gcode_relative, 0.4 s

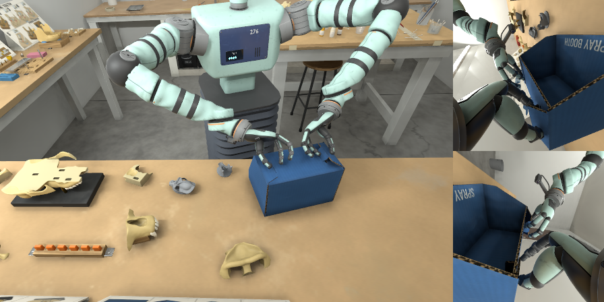R 543 -54 156, 83 15 -54, 4 95 32, 32, tips 4 14 103, 17 46 105, 3 71 105. L 548 70 157, 82 -9 -57, 3 99 -11, 37, tips 7 -6 103, 17 -40 101, 3 -71 105. Base. Camera 993 -299 655, -72 16 -67, 26 96 -4

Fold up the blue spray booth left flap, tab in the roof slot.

T1 G91 G1 X0.1 Y-0.5 Z0.0 A0.0 B0.0 C0.0 S37.0
T2 G91 G1 X-0.4 Y3.5 Z-0.6 A1.2 B0.0 C0.2 S21.3
